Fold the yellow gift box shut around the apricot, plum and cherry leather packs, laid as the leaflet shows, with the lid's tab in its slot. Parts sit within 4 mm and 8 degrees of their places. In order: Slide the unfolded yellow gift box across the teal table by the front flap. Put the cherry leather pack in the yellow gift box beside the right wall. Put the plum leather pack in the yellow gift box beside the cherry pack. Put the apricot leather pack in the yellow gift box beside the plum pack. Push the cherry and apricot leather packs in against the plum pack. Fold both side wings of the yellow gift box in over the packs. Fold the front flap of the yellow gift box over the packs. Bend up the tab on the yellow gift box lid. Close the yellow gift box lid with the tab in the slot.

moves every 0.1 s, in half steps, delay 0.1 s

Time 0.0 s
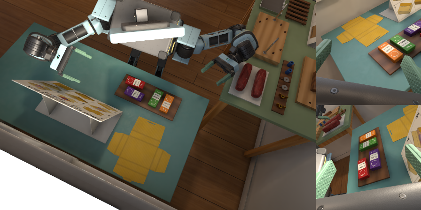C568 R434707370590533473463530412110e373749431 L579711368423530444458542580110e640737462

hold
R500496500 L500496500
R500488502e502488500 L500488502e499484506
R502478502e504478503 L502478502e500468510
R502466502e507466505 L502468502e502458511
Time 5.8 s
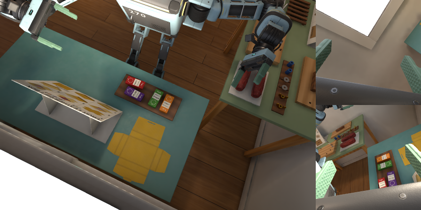C568 R434647370591533473463530412110e381686437 L589658329451519415485594529110e648675441

L494496450467498469500e498510461
L489494453465500469500e496508460
L483494454465500469500e494506458
L476494456464502466500e493508456
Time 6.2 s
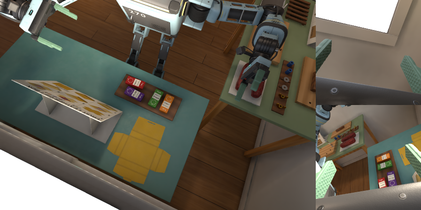C568 R434647370591533473463530412110e381686437 L587657318455508411508600505110e647677432

L467492461462504464500e491512453
L462494466462504464500
L455494471460506464500
L446498473461508462500
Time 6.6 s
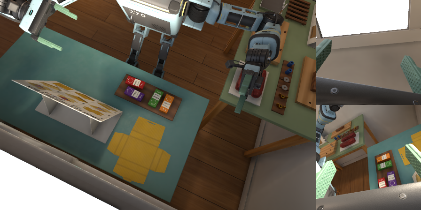C568 R434647370591533473463530412110e381686437 L578656310452495413534591476110e645679422

L439502478461510460500
L434504485459512459500
L427508489458514457500
L422514495458516457500
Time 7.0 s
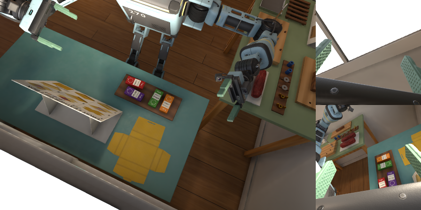C568 R434647370591533473463530412110e381686437 L564657307441486420556564447110e641680412

L416522502460518457500
L413528507458520455500
L410534513458520455500
L409542516458522455500
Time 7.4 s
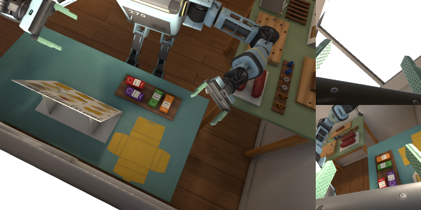C568 R434647370591533473463530412110e381686437 L545663308426485435561524424110e636682402

L410552521458524453500e471506460
L414558524458524453500e471506460
L415568526459526451500e467508459
L421572527459528451500
